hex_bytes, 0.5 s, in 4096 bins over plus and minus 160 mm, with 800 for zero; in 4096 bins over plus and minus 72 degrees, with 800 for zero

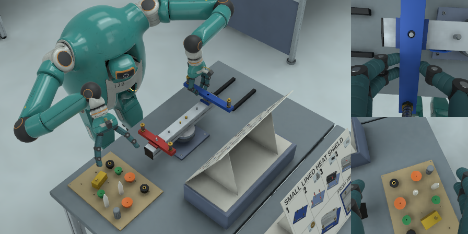R -240 1330 1086, 35 76 -54, -85 1 -53, 126, tips 0 -75 146, 12 74 147, -12 74 147. L 65 1413 1491, 12 99 -6, -67 4 -74, 21, tips 0 20 144, 12 -19 146, -12 -18 145. Base. Camera 1560, -2 73 69, 100 3 0

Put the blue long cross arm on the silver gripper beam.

8008008008008008000008008008008008008008008008007DA80484C800800800F36800800800800800800800800800800800800
